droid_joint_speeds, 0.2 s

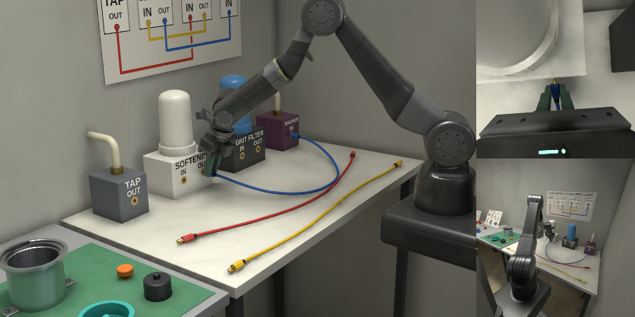R joints -29 52 75 -14 36 35, 670 227 58, 34 2 -94, 7 -100 0, 16. Torso joints 480. Camera -518 1388 640, 65 -70 -31, -74 -67 -3

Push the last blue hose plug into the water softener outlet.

[0.04, 0.09, -0.22, 0.06, 0.13, -0.10, 1.00, 0.000]
